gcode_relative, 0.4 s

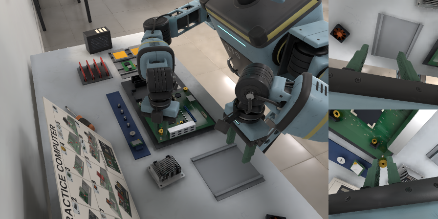R 504 137 66, 0 0 -100, -77 64 0, 16. L 383 374 172, 0 0 -100, 1 -100 0, 60. Base. Camera 739 734 732, -29 -69 -66, -92 40 -2

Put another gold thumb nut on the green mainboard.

T1 G91 G1 X1.3 Y-1.1 Z-7.4 A-0.4 B0.4 C0.1 S8.7
